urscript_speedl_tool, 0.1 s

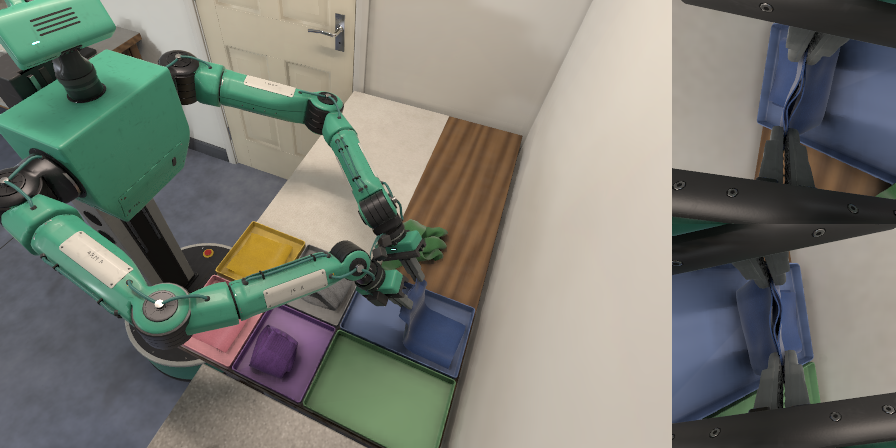R 168 866 433, 67 73 -12, 68 -67 -31, 4. L 206 866 509, 52 74 -43, -68 66 31, 3. Base. Camera 1013, 0 79 61, 100 0 0

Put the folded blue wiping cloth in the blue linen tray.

speedl(in_tool([-0.005, -0.131, 0.018, 0.19, 0.02, 0.06]), a=5) # right
rq_move(255) # right
speedl(in_tool([-0.001, 0.136, 0.021, -0.22, -0.02, -0.02]), a=5) # left
rq_move(248) # left
set_base([0.000, 0.000, 0.00])
